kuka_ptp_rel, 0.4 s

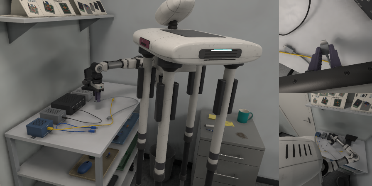R joints 0 92 -88 117 94 -91 8, 466 370 85, -3 -1 -100, 95 32 -3, 19. Torso joints 608. Base. Camera -950 537 686, 89 -29 -36, -30 -95 4

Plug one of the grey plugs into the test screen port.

PTP_REL {A1 4.53, A2 1.21, A3 -0.03, A4 -4.31, A5 -0.25, A6 0.25, A7 3.01}
GRIP(0.0)
SET_torso({t1 -3.8})
